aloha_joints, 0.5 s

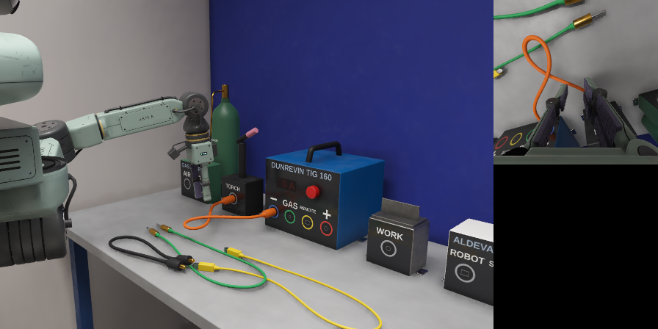R joints -69 101 79 90 -101 -95 -2, 746 206 103, 10 -3 -99, 35 94 1, 28. Torso joints 595. Base. Camera 23 -722 450, 67 70 -22, 72 -69 0
[-1.209, 1.767, 1.373, 1.563, -1.758, -1.658, -0.036, 0.23, 0.595, 0.000, 0.000, 0.000]

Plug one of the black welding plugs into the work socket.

[-1.385, 1.737, 1.300, 1.894, -1.830, -1.712, 0.175, 0.23, 0.593, 0.000, 0.000, 0.000]
